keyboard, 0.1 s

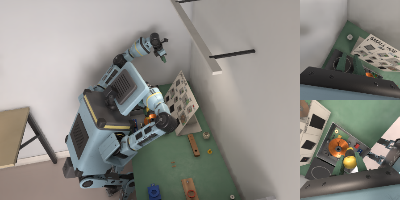R -114 1224 1189, 1 100 0, -55 0 -83, 31. L 21 1101 1605, 27 96 12, 44 -1 -90, 22. Base. Camera 1454, -5 68 73, 100 8 0

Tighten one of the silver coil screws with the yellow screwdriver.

R> w1 q8 x9
